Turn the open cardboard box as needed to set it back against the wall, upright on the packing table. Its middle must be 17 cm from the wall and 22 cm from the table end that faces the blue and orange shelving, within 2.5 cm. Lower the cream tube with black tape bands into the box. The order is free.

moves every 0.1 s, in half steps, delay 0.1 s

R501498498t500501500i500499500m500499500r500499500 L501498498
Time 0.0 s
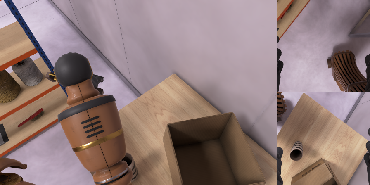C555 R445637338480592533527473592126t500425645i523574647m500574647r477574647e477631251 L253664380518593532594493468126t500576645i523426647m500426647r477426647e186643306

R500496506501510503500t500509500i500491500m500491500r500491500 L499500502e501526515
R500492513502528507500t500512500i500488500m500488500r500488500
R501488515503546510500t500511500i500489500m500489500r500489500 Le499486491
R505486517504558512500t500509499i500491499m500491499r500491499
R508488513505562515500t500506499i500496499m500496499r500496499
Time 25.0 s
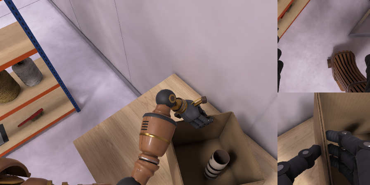C555 R550710354572569499507492401007t500487643i523512646m500512646r477512646e474685278 L253664380518593532594493468126t500576645i523426647m500426647r477426647e186643306

R501498498t500522488i500487494m500486494r500487494
Rt500523487i500487494m500485494r500487494
Rt500524486i500487494m500485493r500486494
Rt500523487i500487495m500485494
R497496501
R493492508500498500500
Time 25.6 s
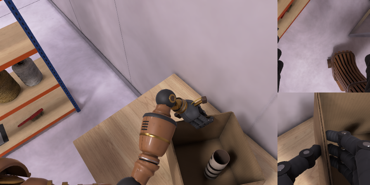C555 R550710354572569499507492401004t500489643i523510645m500510646r477510645e474685278 L253664380518593532594493468126t500576645i523426647m500426647r477426647e186643306

R489488519500494500500
R480488538500490500500
R471490553501488498500
R463494568501484498500
R459496575500482500500
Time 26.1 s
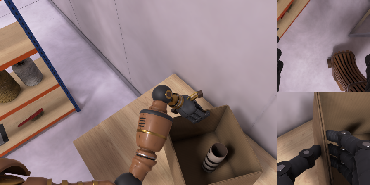C555 R546708362572569504513492401003t500489643i523510646m500510646r477510645e471689283 L253664380518593532594493468126t500576645i523426647m500426647r477426647e186643306

R458498578500482500500
R460498579500482500500
R461498580500482500500
R461498580500482500500
R460498579501482498500
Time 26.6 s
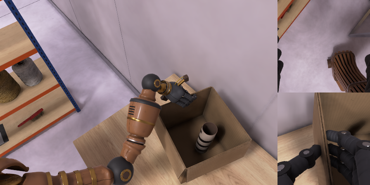C555 R535708384570569516530492405003t500489643i523511646m500510646r477510645e462697300 L253664380518593532594493468126t500576645i523426647m500426647r477426647e186643306

R461496580501484498500
R463496580500486500500
R463496582500486500500
R463498582500486500500
R465498581501488498500
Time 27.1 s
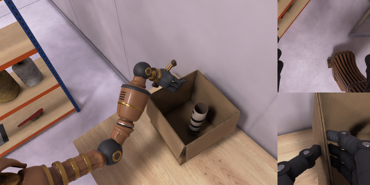C555 R525708406567569526543492410003t500489643i523511646m500510646r477510645e451697319 L253664380518593532594493468126t500576645i523426647m500426647r477426647e186643306

R466498577501490498500
R468498572500490500500
R473496565500490500500
R478498556500492500500
R482500547500494500500
